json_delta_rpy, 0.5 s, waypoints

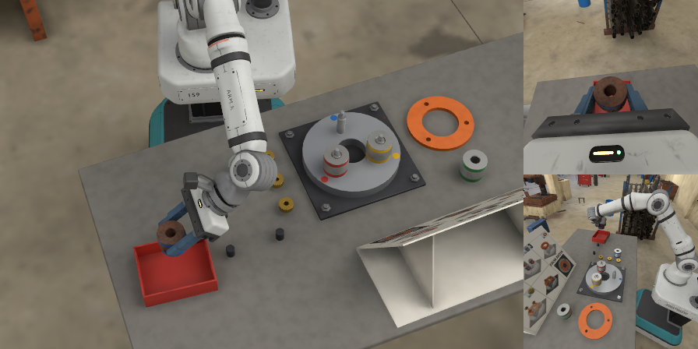R 726 -78 135, 19 -75 -63, -97 -25 1, 53. Camera 1563 77 1559, -56 2 -83, 7 100 -2

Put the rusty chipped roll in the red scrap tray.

{"arm": {"position": {"x": 7.2, "y": -7.9, "z": -45.6}, "rotation": {"roll": -1.6, "pitch": -1.3, "yaw": -1.5}, "grip": 0.40}}
